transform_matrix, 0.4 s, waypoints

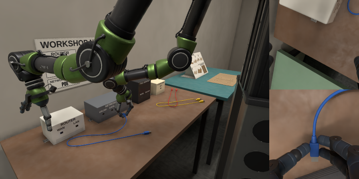R 445 -152 58, 3 -4 -100, 60 80 -2, 10, tips 0 -14 144, 12 14 146, -12 14 146. L 640 222 175, 34 0 -94, -94 0 -34, 126, tips 0 75 145, 12 -74 147, -12 -74 147. Base. Camera 27 560 514, 42 -84 -35, -90 -44 0
right matrix: -0.797 0.603 0.030 0.445 0.602 0.797 -0.043 -0.152 -0.050 -0.017 -0.999 0.058; gripper: 0.010; thumb: 0.000 -0.014 0.144; index: 0.012 0.014 0.146; middle: -0.012 0.014 0.146
left matrix: 0.000 -0.940 0.340 0.640 -1.000 -0.001 -0.002 0.222 0.002 -0.340 -0.940 0.175; gripper: 0.126; thumb: 0.000 0.075 0.145; index: 0.012 -0.074 0.147; middle: -0.012 -0.074 0.147
base: 0.000 0.000 0.000

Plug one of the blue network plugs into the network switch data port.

right matrix: -0.968 0.248 0.024 0.474 0.247 0.968 -0.042 -0.154 -0.034 -0.035 -0.999 0.058; gripper: 0.000; thumb: 0.000 -0.008 0.142; index: 0.012 0.007 0.144; middle: -0.012 0.008 0.144
left matrix: 0.000 -0.940 0.340 0.640 -1.000 -0.001 -0.001 0.222 0.001 -0.340 -0.940 0.175
